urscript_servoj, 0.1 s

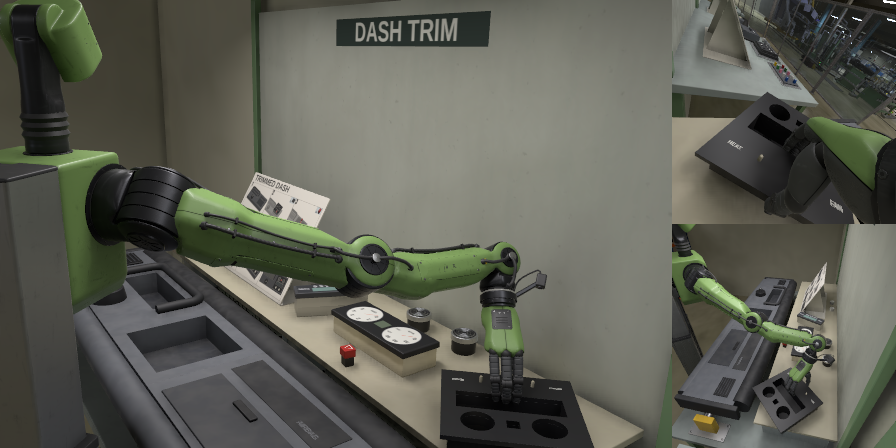R joints 47 53 28 -107 124, 328 -699 933, 1 -9 -100, -99 -13 0, 65, tips 15 7 125, 21 87 125, 4 87 125, -12 87 122. Torso joints 730. Base. Camera -715 -682 1505, 92 28 -27, 29 -96 1
servoj([0.8251, 0.9290, 0.4814, -1.8713, 2.1712])
rq_move(82)
set_thumb([0.015, 0.007, 0.125])
set_index([0.021, 0.087, 0.125])
set_middle([0.004, 0.087, 0.125])
set_ring([-0.012, 0.087, 0.122])
set_torso([0.730])
set_base([0.000, 0.000, 0.0000])

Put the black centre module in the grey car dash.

servoj([0.8203, 0.9275, 0.4841, -1.8758, 2.1778])
rq_move(121)
set_thumb([0.017, 0.048, 0.116])
set_index([0.021, 0.062, 0.122])
set_middle([0.004, 0.075, 0.123])
set_ring([-0.012, 0.081, 0.122])
set_torso([0.748])
set_base([0.000, 0.000, 0.0001])
